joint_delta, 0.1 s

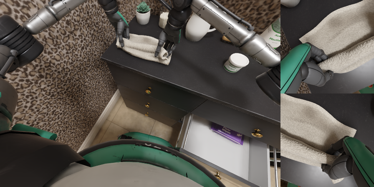R joints 78 15 -68 78 68 -91 78, 522 46 886, -49 34 -80, 80 -19 -57, 4, tips 15 38 123, 21 58 125, 4 57 125, -13 54 122, -27 56 109. L joints 81 42 -69 72 84 -89 23, 556 222 884, -59 -11 -80, -81 17 57, 11, tips 15 -36 124, 21 -63 125, 5 -61 125, -12 -59 121, -28 -60 109. Torso joints 221. Base. Head 14 55. Camera 132 18 1250, 42 14 -89, 24 -97 -4

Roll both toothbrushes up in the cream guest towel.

R505469521409551476451497t500502500i500498499m500501500r500500500l500501500 L527430485380508434467489t501491497i499506498m500502499r500501500l500501500 B500500500 E499499
